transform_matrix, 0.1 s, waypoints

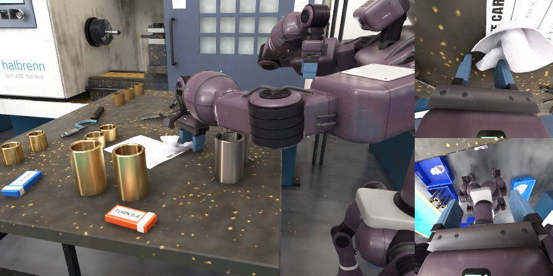R 453 -77 199, 0 0 -100, 0 -100 0, 94. L 786 180 16, 2 -2 -100, 82 -57 3, 46. Camera 548 982 373, 22 -90 -38, -97 -23 -1
right matrix: 1.000 0.001 0.000 0.453 0.001 -1.000 0.000 -0.077 0.000 0.000 -1.000 0.199; gripper: 0.094
left matrix: 0.568 0.823 0.019 0.786 0.823 -0.568 -0.022 0.180 -0.007 0.028 -1.000 0.016; gripper: 0.046

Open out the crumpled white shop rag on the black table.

right matrix: 1.000 0.000 0.000 0.453 0.000 -1.000 0.000 -0.077 0.000 0.000 -1.000 0.199
left matrix: 0.567 0.823 0.019 0.786 0.823 -0.567 -0.022 0.181 -0.007 0.028 -1.000 0.010
